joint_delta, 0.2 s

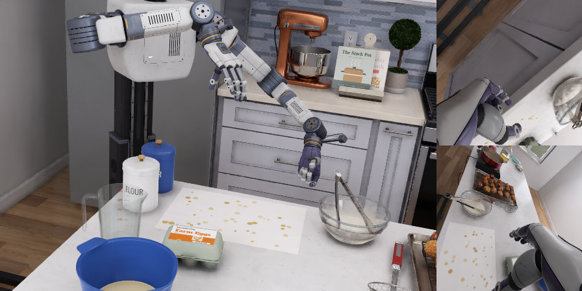R joints 98 30 -82 100 -112 80 -123, 587 -46 380, 0 0 -100, 97 25 0, 96, tips 15 -12 123, 21 106 124, 4 106 125, -13 107 122, -28 104 102. L joints 22 48 -35 74 102 -39 108, 622 304 60, 65 -76 0, -8 -6 100, 23, tips 15 -19 124, 16 -70 125, 6 -44 74, -10 -40 66, -21 -39 60. Torso joints 882. Base. Camera 1818 -927 797, -76 54 -36, 55 83 7

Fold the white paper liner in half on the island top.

R457551488554479452477500 L508471498463499499475493t501493499i501508499m500500500r500500499l500500500 B500500500
